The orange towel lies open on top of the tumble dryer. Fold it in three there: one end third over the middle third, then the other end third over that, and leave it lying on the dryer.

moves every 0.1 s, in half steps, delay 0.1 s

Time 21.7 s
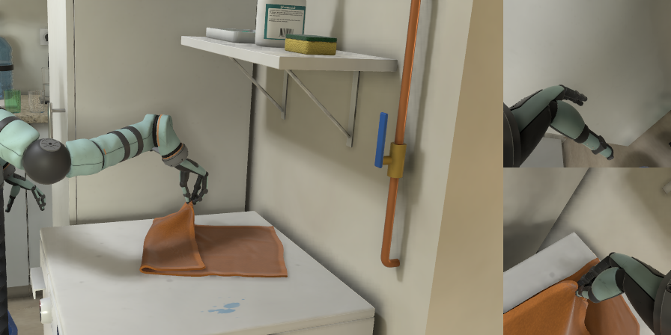C515 R471620612499600500592501540000t512529605i518541605m504541605e401581547 L333659698500600500408500462081t513510603i518411604m503411605e240610676

R515554507
R508542503
R503526502
R500510500500500500500
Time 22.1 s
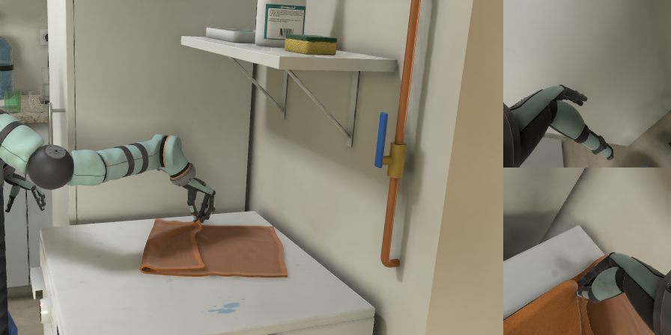C515 R474629613500600500592500539000t512529605i518541605m504541605e400584551 L333659698500600500408500462081t513510603i518411604m503411605e240610676

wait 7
Ri497479488
Rt504523490i498489494m500498497
Rt502503498i500507500m500511500
Rt501489500i500517501m500519501
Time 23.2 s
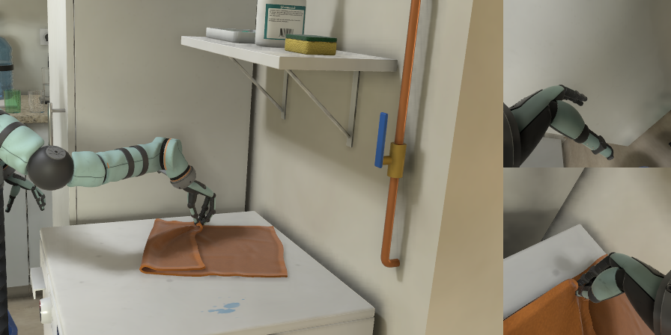C515 R474630613500600500592500539000t512531604i521542605m504544605e400584551 L333659698500600500408500462081t513510603i518411604m503411605e240610676

Rt500486500i498517500m500516500
Rt501485500i498518499m500512500
Rt500494500i498508500m500505500
Ri499503500m500502500
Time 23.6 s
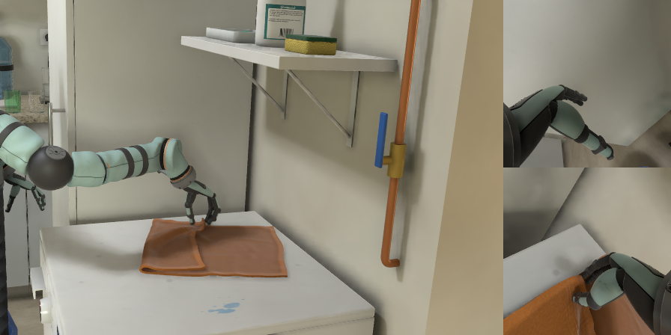C515 R474630613500600500592500539030t513518604i518560605m504560605e400584551 L333659698500600500408500462081t513510603i518411604m503411605e240610676

Rt500501500
R500496500
R503494502i500499500
R505492503
R508486503
